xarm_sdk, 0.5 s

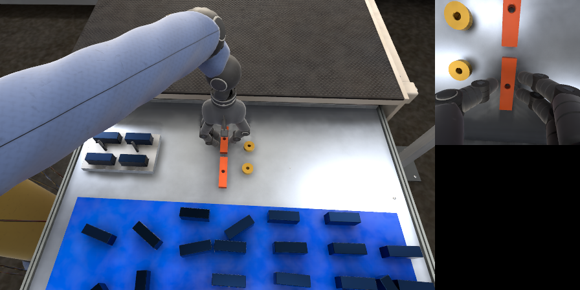R 771 296 23, 1 1 -100, -99 -15 -1, 30, tips 0 -27 177, 15 26 178, -15 25 178. Base. Camera 848 -98 670, -12 49 -86, 98 20 -3
arm.set_servo_cartesian([771.2, 296.2, 22.9, -179.6, 0.4, -81.6])
arm.set_gripper_position(165)
arm.move_thumb(0.0, -26.6, 176.8)
arm.move_index(15.2, 25.5, 178.1)
arm.move_middle(-15.2, 25.2, 178.2)
base.move(0.0, 0.0, 0.0)

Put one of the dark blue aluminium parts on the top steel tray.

arm.set_servo_cartesian([732.9, 274.6, 104.4, -179.6, -0.2, -56.6])
arm.set_gripper_position(198)
arm.move_thumb(0.0, -29.6, 176.8)
arm.move_index(15.2, 28.6, 178.1)
arm.move_middle(-15.2, 28.2, 178.2)
